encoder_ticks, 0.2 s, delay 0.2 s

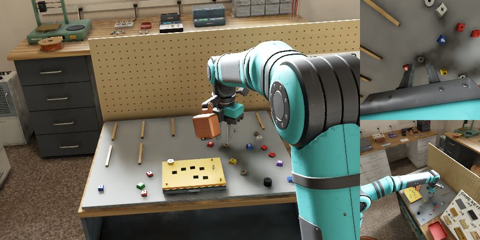R joints 16 22 89 0 69 -133, 829 -217 789, 0 1 -100, -89 -45 0, 30. Base. Camera -30 287 1412, 81 -34 -49, -42 -91 -6
2229,2302,3059,2053,2829,539,30,0,0,2048

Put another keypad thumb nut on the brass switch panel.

2231,2304,3059,2053,2829,479,30,0,0,2048
